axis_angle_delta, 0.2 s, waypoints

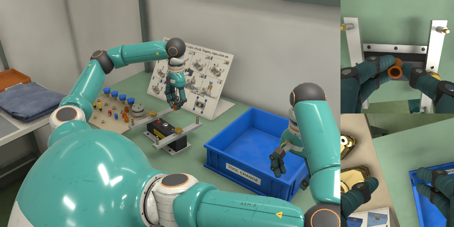R 368 -380 183, 0 -1 -100, 15 99 -1, 51, tips 0 -34 145, 12 34 147, -12 34 147. L 504 159 146, 0 3 -100, -16 -99 -3, 8, tips 0 13 145, 12 -11 146, -12 -13 147. Camera -286 -602 774, 60 61 -52, 69 -72 -4

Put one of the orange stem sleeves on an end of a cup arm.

right position: 0.0 0.0 0.0; rotation: 1.00 -0.04 0.02 0.1; thumb: 0.0 0.0 0.0; index: 0.0 0.0 0.0; middle: 0.0 0.0 0.0
left position: 2.4 -5.1 0.6; rotation: 0.07 -0.12 -0.99 3.5; gripper: 0.0; thumb: 0.0 -1.0 -0.4; index: 0.0 0.6 -0.2; middle: 0.0 0.9 -0.3
